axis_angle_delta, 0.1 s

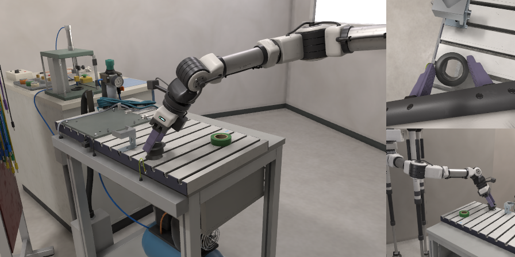R 408 683 832, 18 50 -84, 94 -33 0, 59. Camera -428 572 1172, 94 0 -34, -1 -100 -3

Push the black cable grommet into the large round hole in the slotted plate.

position: 0.1 0.2 -0.5; rotation: -0.94 0.35 0.03 1.4; gripper: 4.8
